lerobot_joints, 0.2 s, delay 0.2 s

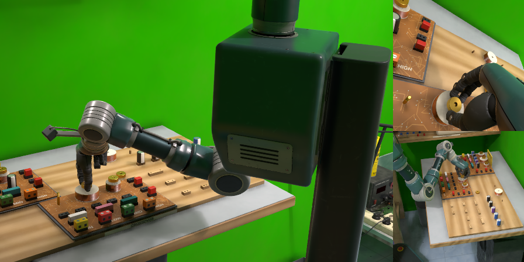R joints 18 17 -23 106 -14 -105 68, 522 -199 61, 0 0 -100, 61 -79 0, 20, tips 16 28 125, 25 63 126, 5 63 126, -10 42 56, -22 42 51. Torso joints 786. Base. Camera -150 931 705, 31 -88 -36, -94 -35 4
{"j1.pos": 18.1, "j2.pos": 17.1, "j3.pos": -22.8, "j4.pos": 105.7, "j5.pos": -13.6, "j6.pos": -104.5, "j7.pos": 67.9, "grip.pos": 21, "thumb_x.pos": 15.6, "thumb_y.pos": 28.0, "thumb_z.pos": 124.6, "index_x.pos": 24.6, "index_y.pos": 63.1, "index_z.pos": 125.9, "middle_x.pos": 5.3, "middle_y.pos": 62.7, "middle_z.pos": 125.5, "ring_x.pos": -10.0, "ring_y.pos": 42.4, "ring_z.pos": 55.9, "little_x.pos": -22.0, "little_y.pos": 41.6, "little_z.pos": 50.7, "t1.pos": 785.7, "forward.pos": 0.0, "left.pos": 0.0, "turn_left.pos": 0.0}

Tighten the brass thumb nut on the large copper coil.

{"j1.pos": 13.6, "j2.pos": 33.1, "j3.pos": -22.1, "j4.pos": 111.9, "j5.pos": 14.0, "j6.pos": -79.8, "j7.pos": 38.7, "grip.pos": 33, "thumb_x.pos": 14.7, "thumb_y.pos": 21.1, "thumb_z.pos": 124.5, "index_x.pos": 24.2, "index_y.pos": 71.1, "index_z.pos": 126.0, "middle_x.pos": 5.3, "middle_y.pos": 71.1, "middle_z.pos": 125.7, "ring_x.pos": -10.0, "ring_y.pos": 42.4, "ring_z.pos": 57.9, "little_x.pos": -22.0, "little_y.pos": 41.1, "little_z.pos": 53.2, "t1.pos": 785.4, "forward.pos": -0.1, "left.pos": 0.0, "turn_left.pos": 0.0}
